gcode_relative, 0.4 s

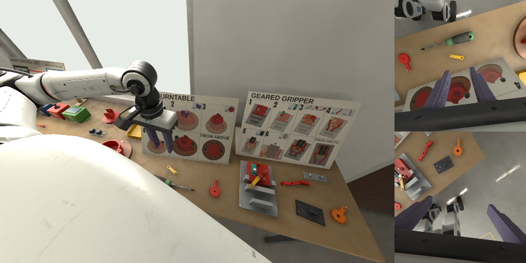R 328 -300 297, 0 0 -100, -42 -91 0, 128. L 299 300 169, 0 0 -100, -23 97 0, 45. Base. Head 34 49. Camera 135 43 568, 55 37 -75, 55 -83 0

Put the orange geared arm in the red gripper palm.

T1 G91 G1 X-0.4 Y-0.6 Z-0.2
T2 G91 G1 X0.7 Y-0.3 Z-0.2
M100 (base) 1.3 0.0 2.4
